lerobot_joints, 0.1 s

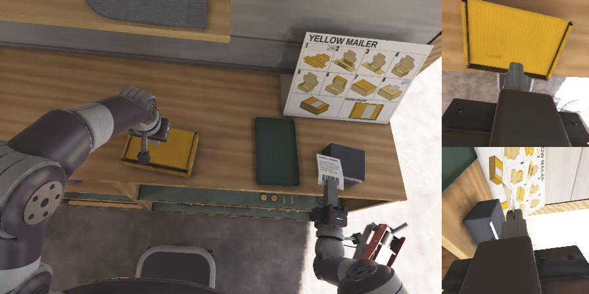R joints 61 20 72 81 -52 -81 -84, 417 -470 144, 98 -16 -7, 7 -1 100, 0. L joints -18 40 -2 95 -2 41 13, 509 43 160, 10 -1 -100, -12 -99 0, 0. Torso joints 745. Base. Camera 226 -101 844, 37 -6 -93, 5 -100 8
{"right_j1.pos": 60.9, "right_j2.pos": 20.0, "right_j3.pos": 72.3, "right_j4.pos": 80.6, "right_j5.pos": -52.3, "right_j6.pos": -81.4, "right_j7.pos": -84.4, "right_grip.pos": 0, "left_j1.pos": -18.5, "left_j2.pos": 40.4, "left_j3.pos": -2.5, "left_j4.pos": 95.3, "left_j5.pos": -1.8, "left_j6.pos": 41.2, "left_j7.pos": 13.1, "left_grip.pos": 0, "t1.pos": 745.0, "forward.pos": 0.0, "left.pos": 0.0, "turn_left.pos": 0.0}

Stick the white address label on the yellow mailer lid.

{"right_j1.pos": 53.9, "right_j2.pos": 13.7, "right_j3.pos": 76.5, "right_j4.pos": 88.1, "right_j5.pos": -45.8, "right_j6.pos": -83.4, "right_j7.pos": -88.9, "right_grip.pos": 0, "left_j1.pos": -17.7, "left_j2.pos": 43.2, "left_j3.pos": -3.4, "left_j4.pos": 90.9, "left_j5.pos": -1.7, "left_j6.pos": 43.5, "left_j7.pos": 12.3, "left_grip.pos": 0, "t1.pos": 745.0, "forward.pos": -0.1, "left.pos": -0.1, "turn_left.pos": 0.0}
